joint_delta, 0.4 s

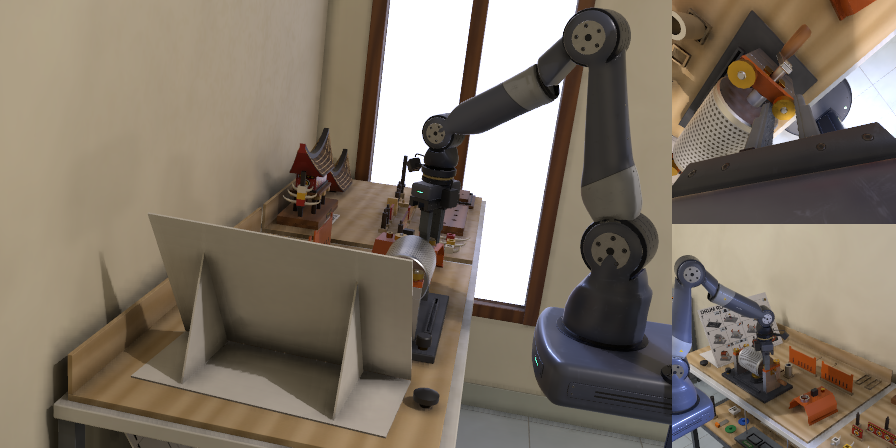R joints 24 22 102 0 56 8, 401 -148 163, 0 0 -100, -53 -85 0, 27. Torso joints 473. Base. Camera 350 1411 634, 15 -95 -28, -98 -18 9

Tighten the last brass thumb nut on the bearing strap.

R501502501503498984494 B500500500
